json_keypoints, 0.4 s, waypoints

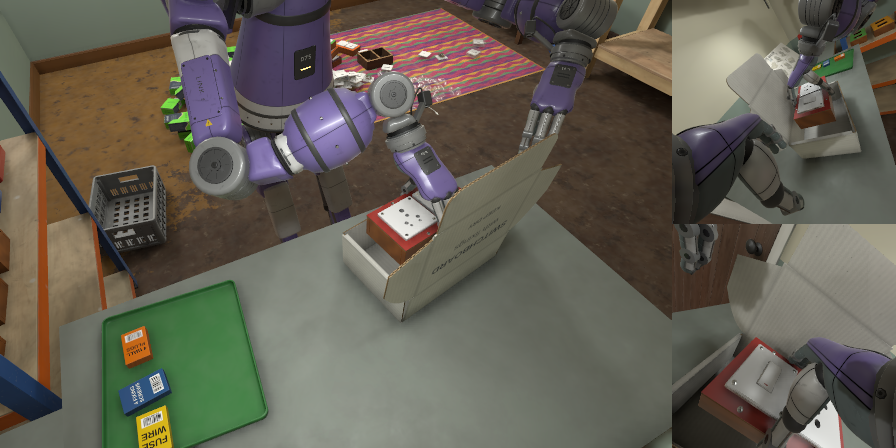R 467 2 128, 1 0 -100, 100 8 1, 96, tips 16 -18 120, 21 100 126, 4 96 126, -13 95 122. L 466 238 190, 4 -8 -100, -50 86 -9, 70, tips 15 -4 124, 21 -90 125, 4 -89 125, -12 -89 121. Base. Camera 820 -409 677, -58 35 -74, 54 84 -3
{"right": {"points": [464.9, 1.9, 248.1, 408.8, -2.2, 127.3, 524.4, 6.5, 129.0], "thumb": [15.7, -17.8, 120.4], "index": [21.3, 100.0, 125.8], "middle": [3.8, 95.5, 125.8], "ring": [-12.6, 95.3, 122.1]}, "left": {"points": [461.1, 247.7, 309.9, 443.6, 276.3, 186.2, 489.0, 198.8, 194.7], "thumb": [15.1, -4.2, 124.1], "index": [20.8, -89.5, 125.5], "middle": [4.3, -89.2, 125.4], "ring": [-12.1, -89.5, 121.1]}, "base": [0.0, 0.0, 0.000]}

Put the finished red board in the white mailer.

{"right": {"points": [464.5, 9.0, 175.2, 414.3, 5.7, 54.3, 519.1, 13.6, 56.2], "thumb": [10.5, -2.5, 123.2], "index": [20.5, 80.4, 128.8], "middle": [4.2, 79.6, 124.6], "ring": [-11.6, 86.9, 123.2]}, "left": {"points": [460.0, 247.3, 310.4, 443.0, 276.1, 186.5, 487.9, 198.0, 195.3], "thumb": [15.2, -4.2, 124.1], "index": [20.8, -89.7, 125.6], "middle": [4.3, -88.9, 125.1], "ring": [-12.1, -89.6, 121.1]}, "base": [-0.6, 0.1, 0.000]}
